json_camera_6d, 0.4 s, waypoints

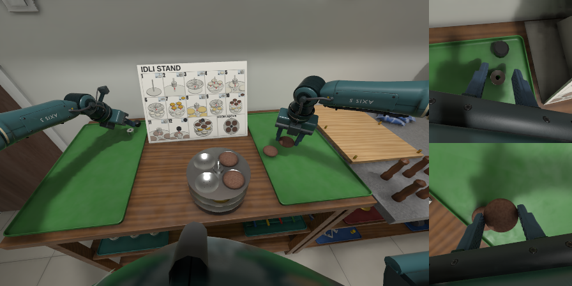R 263 -13 595, 9 58 81, 91 29 -30, 54. L -367 -83 695, 15 16 98, 97 17 -17, 39. Base. Camera 479, 0 -72 -69
{"right": {"position": [0.263, -0.013, 0.595], "rotation": [0.405, -0.764, 0.502, 0.910, 0.285, -0.300], "gripper": 0.054}, "left": {"position": [-0.367, -0.083, 0.695], "rotation": [0.195, -0.972, 0.131, 0.970, 0.172, -0.174], "gripper": 0.039}, "base": [0.000, 0.000, 0.000]}

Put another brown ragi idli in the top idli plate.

{"right": {"position": [0.152, 0.000, 0.501], "rotation": [0.463, -0.746, 0.479, 0.881, 0.326, -0.343], "gripper": 0.052}, "left": {"position": [-0.367, -0.083, 0.695], "rotation": [0.196, -0.972, 0.131, 0.970, 0.172, -0.174], "gripper": 0.039}, "base": [0.000, 0.000, 0.000]}
